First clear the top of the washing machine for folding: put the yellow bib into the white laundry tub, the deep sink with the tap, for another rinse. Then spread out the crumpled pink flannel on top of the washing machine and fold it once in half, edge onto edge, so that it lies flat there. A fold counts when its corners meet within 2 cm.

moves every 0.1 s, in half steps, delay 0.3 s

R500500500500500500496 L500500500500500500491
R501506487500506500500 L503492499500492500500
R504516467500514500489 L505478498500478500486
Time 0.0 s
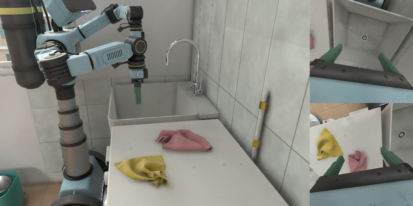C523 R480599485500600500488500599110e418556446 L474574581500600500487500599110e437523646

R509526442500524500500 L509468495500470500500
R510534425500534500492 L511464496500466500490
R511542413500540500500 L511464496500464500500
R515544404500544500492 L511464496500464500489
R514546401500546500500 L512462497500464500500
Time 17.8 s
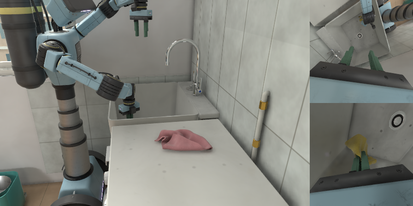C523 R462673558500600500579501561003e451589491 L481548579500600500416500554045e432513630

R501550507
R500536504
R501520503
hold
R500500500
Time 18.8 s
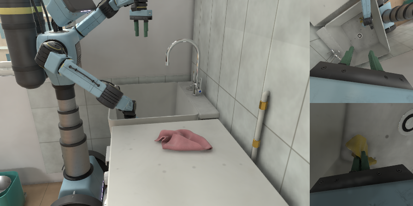C523 R462697561500600500579500561003e448601500 L481548579500600500416500554045e432513630

R500500500500500500540
R500500500500500500532
hold
R500500500
hold
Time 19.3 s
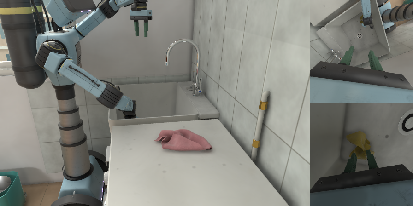C523 R462696561500600500580500561037e448601500 L481548579500600500416500554045e432513630

hold
hold
R501484498
R500460496
R501434494
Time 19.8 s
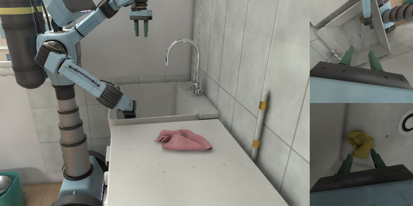C523 R462696561500600500580500561055e448601500 L481548579500600500416500554045e432513630

R501412494
R502396490
R500386489
R502382490
R502382490
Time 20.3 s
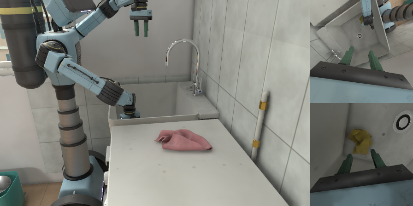C523 R462683560500600501580500561055e450594494 L481548579500600500416500554045e432513630

R500384489
R501382487e505434478
R506384481498496499500e502432477
R511388470498492499495e494436471
R524408447499486502500
